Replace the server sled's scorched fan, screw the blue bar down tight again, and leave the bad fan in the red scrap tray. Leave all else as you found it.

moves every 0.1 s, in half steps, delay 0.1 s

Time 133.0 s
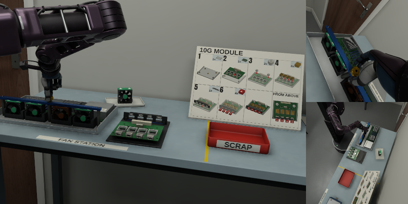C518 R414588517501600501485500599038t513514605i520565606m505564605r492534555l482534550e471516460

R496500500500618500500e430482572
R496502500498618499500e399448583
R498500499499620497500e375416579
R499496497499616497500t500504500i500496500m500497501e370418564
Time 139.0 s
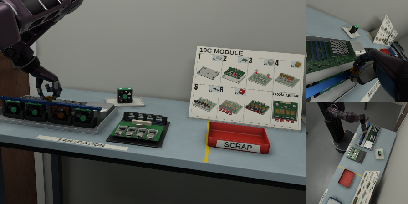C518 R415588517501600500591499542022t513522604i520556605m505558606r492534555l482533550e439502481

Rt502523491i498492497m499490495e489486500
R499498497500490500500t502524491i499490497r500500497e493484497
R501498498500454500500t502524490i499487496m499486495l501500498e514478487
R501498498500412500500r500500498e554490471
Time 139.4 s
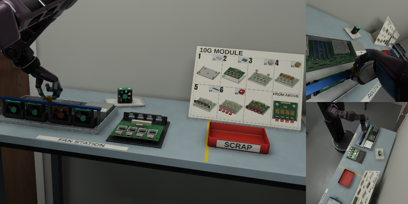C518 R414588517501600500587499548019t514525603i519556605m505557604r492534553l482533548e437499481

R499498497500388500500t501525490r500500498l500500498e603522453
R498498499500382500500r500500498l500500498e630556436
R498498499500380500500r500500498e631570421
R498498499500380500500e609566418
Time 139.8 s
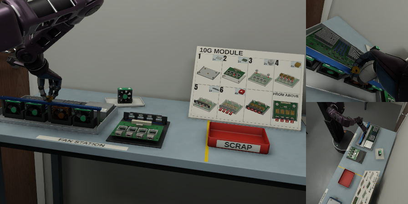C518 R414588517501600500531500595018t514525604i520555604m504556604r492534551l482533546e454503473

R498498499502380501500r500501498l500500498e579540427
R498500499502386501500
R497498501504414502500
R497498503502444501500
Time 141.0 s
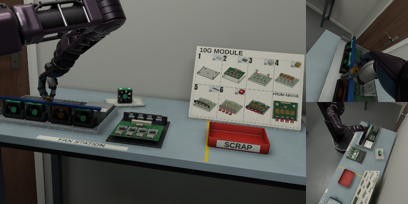C518 R413588516500600501414500552018t514524604i520553604m504555604r492536548l482534543e470511460

R495498502500398500500
R495498502499388502500
R495498502499382502500e438526565
R493498501499388502500e427496569
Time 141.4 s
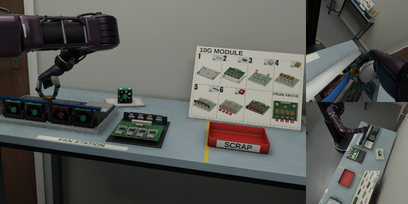C518 R413588515499600501401499483018t514524604i520554604m506555605r491536547l481535543e467525465

R493498501500426500500
R491498501500470500500
hold
R492498499500498500500
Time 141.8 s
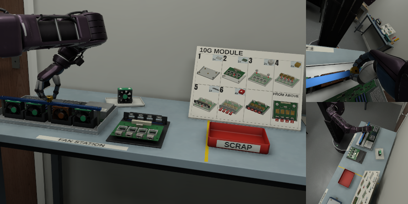C518 R414588515499600501417499444018t514524604i520554604m506555605r491536547l481535543e457524474

hold
Rt498514496i499495499m500494499
R491498501500502500500t499500500i500499500m500499500
R491498501500526500500t500498500i500502500m500502500
R494500499500570500500t500497500i500504500m500505500e546490463
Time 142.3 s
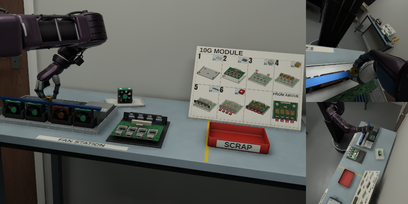C518 R413588515499600500417499445021t515521604i520554605m506555605r491536547l481535543e457524475

R496500498500604500500t498493499i500510500m500509500r500500501l500500501
R499500497499616502500t498493499i500510500r500498505l501497503e562470435
R499498497501612503500t498494500i500506501r500499503l500499503
R498498499502602501500t499498500r500498505l501498505e524442465
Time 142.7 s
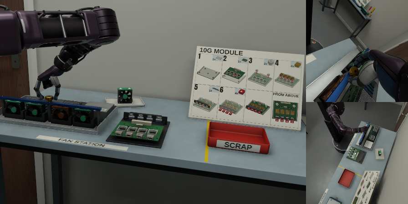C518 R413588516500600501401500511037t513514604i520564605m506564605r491535550l482534544e467521465

R496498500502592501500t499501501r500500503
R494498498501570503500m499500500l501499503e470408509
R496496498501548503500r500500502e466424514
R499496497500536500500l500500501e480458507
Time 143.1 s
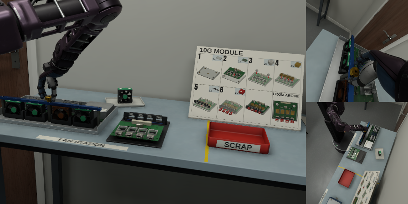C518 R413588517500600502423499563038t512514604i520565606m505564605r491535553l482533549e467506462

R497500497497532501500l500500501
R497500497499534502500r500500501
R498500499500534500500
R501498503501536498500
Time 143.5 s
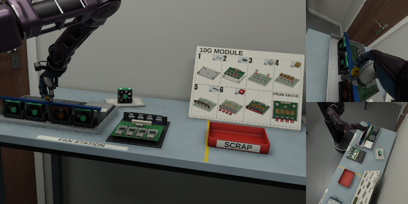C518 R413588517499600501439499579038t512514605i520564606m505564605r491534555l482532550e466503462

R497500501501556498500r500499501e523564488
R498500499501590498500
R500498500502612501500
R497496501502618501500e461522551
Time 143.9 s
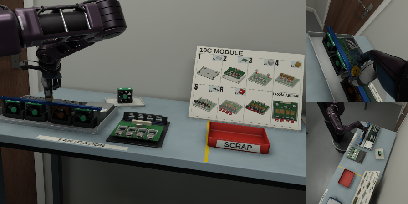C518 R414588517501600501483500598038t512514605i520564606m505564605r491534556l482532550e471515460

R496498500500618500500e430486572
R496500500501618498500e401450584
R496500498499618497500e377418580
R499498497499618497500t500503500i500497500m500498500e370418566
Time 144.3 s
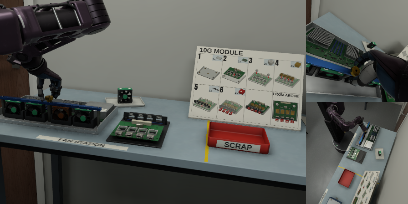C518 R414588517500600501560499580038t512514605i520564606m505564605r491533556l482532550e459514472

R501496498499586497500t500509500i500491500m500491500e400440540
R501496498499540497500t501509498i500495499m500496499r500500499e445468518
Rt500505500i500494500m500495500e476482505
R499498497500498500500t500504500i500495500m500501500e482482501
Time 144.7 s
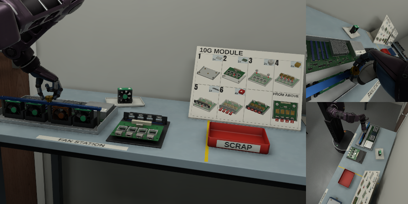C518 R415588517501600500591499543024t513522604i520558605m505559605r491533555l482532550e440502481

Rt500502500i500498500m500499500e485482500
R496498498500494500500t501511497i499495498m500495498r500501498l500501498
R498500499498464499500t501511497r500500497l501500498e506484492
R498500499500422500500i499494498l501501498
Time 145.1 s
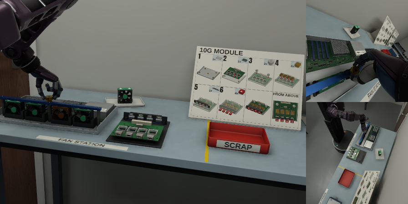C518 R415588517501600500589499546021t513524604i520556605m505558604r491534554l482533549e437499481

R499498497500394500500t501513496i499494498m500495498r500500498l501501498e587510459
R497498497500382500500t500516495i499493498m500494498r500500498l501500498e628546439
R498500499500382500500t501518493i499491497m500492497r500500498l500500498e634570427
R498498499502382501500t501521492i499490497m500490497r500500498l500500498e618570418
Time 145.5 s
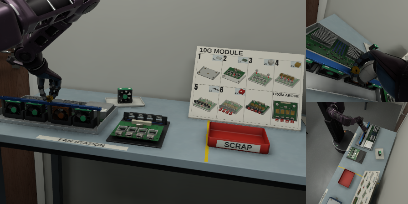C518 R414588517501600500536500593019t514525604i520555605m505557604r491534551l483533546e452501474

R498498499502382501500t501523490i499489496m500489496r500500498e589554423
R496500498502380501500r500501498l500501498
R497498501502404501500t501525489i498486496m500486495r500501498
R495498502502440501500t501525490
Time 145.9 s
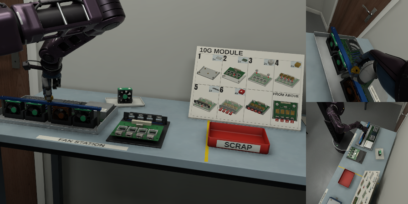C518 R413588517501600500465500594018t514525603i520555604m505557604r492534549l482534544e469510461

R495498502501462503500
R497498501499468502500e475464513
R497498501500470500500t502528489i498489497m500489496r500501499l500501499e491488505
R497500503501470498500
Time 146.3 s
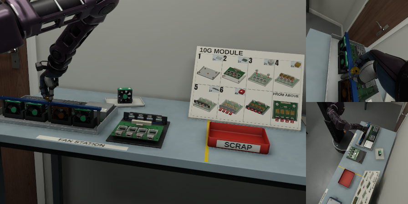C518 R413588517500600501433499574018t513524604i520553605m505555604r492535548l482534543e465501462

R497500503500468500500
R495500502500460500500
R497500503500440500500t500527489i499490496r500501500e533602484
R497500503500420500500t499525490m500491497
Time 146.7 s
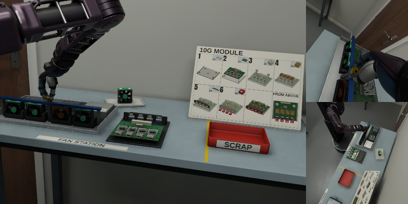C518 R413588516500600502416499555018t514523604i519553605m505555604r492535547l482535542e469509461

R497500501499402502500i499492497
R495500502499390502500
R495500502497384501500t499526489i498490497m499490496
R493500501498384499500t499524490i499491497m499491496
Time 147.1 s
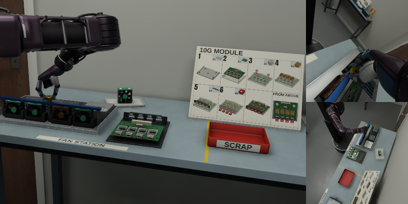C518 R413588516499600501401499488018t515523604i520553605m506555605r492536547l482535542e468525464

R493498501498416499500t499511497i499496499m500496499e436480558
Rt499499500i500501500m501500500
R494498499500524500500t499498500i500503500m501503500
R494500498500576500500t498496500i500504500m500505500
